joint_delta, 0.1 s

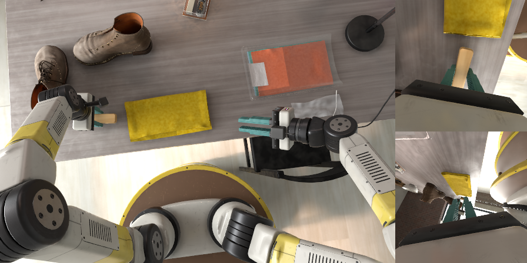R joints 117 26 87 134 27 54 -150, 397 -195 157, 28 79 -55, -90 1 -44, 18. L joints 6 19 -11 118 -8 41 74, 495 286 34, 0 0 -100, -99 11 0, 33. Camera 302 -43 942, 11 -1 -99, -13 -99 0

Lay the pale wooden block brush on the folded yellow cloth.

L466476502502495528540467
